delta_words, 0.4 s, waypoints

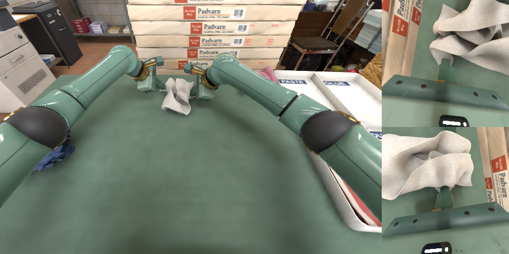R 10 377 525, -42 77 48, 0 -53 85, 0. L -122 377 574, 42 77 48, 0 53 -85, 0. Base. Head 0 48. Camera 1215, 0 74 67, 100 0 0

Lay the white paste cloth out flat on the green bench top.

R right 16 down 2 near 3 tipaway 0 L left 19 down 3 near 7 tipaway 0 B500500500 E500500
